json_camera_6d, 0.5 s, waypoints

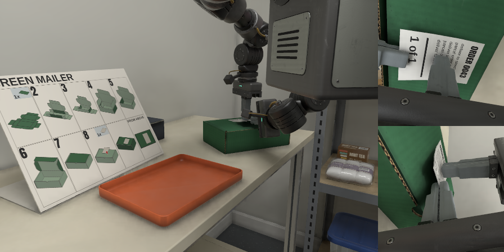R 216 -19 984, -20 3 98, -10 -99 1, 0. L 196 -34 1036, 0 97 26, -37 -24 90, 0. Base. Camera 308, -1 -97 -23
{"right": {"position": [0.216, -0.019, 0.984], "rotation": [-0.974, 0.096, -0.204, -0.101, -0.995, 0.012], "gripper": 0.000}, "left": {"position": [0.196, -0.034, 1.036], "rotation": [-0.928, 0.097, -0.361, -0.374, -0.239, 0.896], "gripper": 0.000}, "base": [0.000, 0.000, 0.000]}

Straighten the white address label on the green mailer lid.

{"right": {"position": [0.216, -0.019, 0.984], "rotation": [-0.972, 0.099, -0.212, -0.103, -0.995, 0.009], "gripper": 0.000}, "left": {"position": [0.196, -0.019, 1.039], "rotation": [-0.928, 0.098, -0.361, -0.374, -0.241, 0.896], "gripper": 0.000}, "base": [0.000, 0.000, 0.001]}
